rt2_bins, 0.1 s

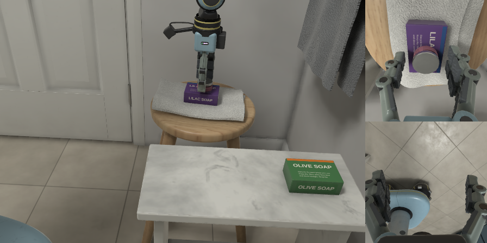R 628 -242 677, -1 0 -100, 0 -100 0, 104. L 82 715 525, 0 1 -100, -62 79 0, 62. Camera 645 97 955, -60 58 -56, 68 73 4

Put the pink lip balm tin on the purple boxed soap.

0 128 128 128 128 128 128 0 129 127 139 128 128 128 103
